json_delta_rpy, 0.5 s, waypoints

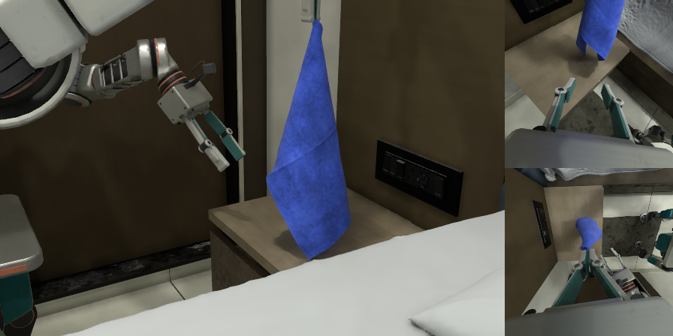R 760 -122 483, 0 0 -100, -98 -18 0, 1. L 651 13 184, 39 -55 -74, -82 -57 0, 60. Camera 140 -1033 588, 45 82 -35, 88 -48 -1

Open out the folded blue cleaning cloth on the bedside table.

{"right": {"position": {"x": 0.0, "y": 0.0, "z": 0.1}, "rotation": {"roll": 0.0, "pitch": 0.0, "yaw": -0.1}, "grip": 0.00}, "left": {"position": {"x": 0.0, "y": 0.1, "z": 0.0}, "rotation": {"roll": 0.1, "pitch": 0.0, "yaw": 0.0}}}
